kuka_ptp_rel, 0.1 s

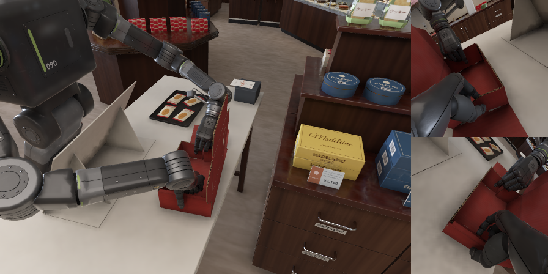R joints 56 30 -73 74 88 -65 -61, 470 -116 845, 1 -14 -99, -8 99 -14, 16, tips 16 26 124, 18 67 122, 6 46 62, -10 42 60, -21 40 54. L joints 47 32 -61 71 100 -68 -60, 438 108 847, -22 -12 -97, -10 99 -10, 0, tips 14 -40 124, 16 -53 126, 6 -45 63, -11 -41 63, -20 -39 54. Torso joints 389. Base. Camera 667 -559 1470, -22 75 -62, 96 29 1

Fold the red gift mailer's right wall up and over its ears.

R: PTP_REL {A1 0.09, A2 0.52, A3 0.62, A4 0.50, A5 0.73, A6 -0.34, A7 -0.36}
R: GRIP(14.9)
